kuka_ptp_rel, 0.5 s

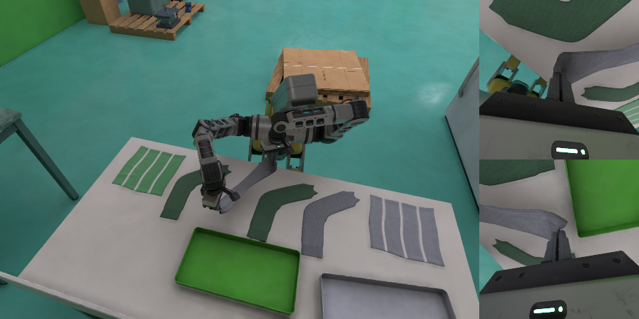R joints 126 22 -118 48 -56 105 -59, 541 -233 957, -5 1 -100, 99 -16 -5, 2. L joints 148 10 -103 99 -34 80 -77, 284 -38 957, 2 -5 -100, 42 -91 5, 2. Torso joints 182. Base. Camera 1082 -76 1822, -67 -9 -74, -12 99 0

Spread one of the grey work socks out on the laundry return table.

R: PTP_REL {A1 -0.18, A2 -0.21, A3 0.06, A4 -0.28, A5 0.01, A6 0.05, A7 -0.24}
R: GRIP(2.1)
L: PTP_REL {A1 -0.04, A2 -0.07, A3 -0.02, A4 -0.09, A5 -0.01, A6 0.02, A7 -0.02}
L: GRIP(0.7)
SET_base({forward -0.2, left 0.0, turn_left 14.55})
